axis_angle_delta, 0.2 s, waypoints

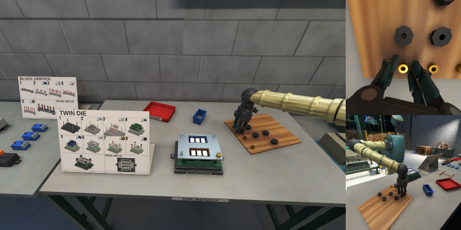R 803 -414 26, 0 0 -100, -100 4 0, 36. Base. Camera 137 -2 659, 79 -1 -62, -1 -100 0

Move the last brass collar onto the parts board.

position: 0.0 0.0 1.6
base: 0.0 0.0 0.0
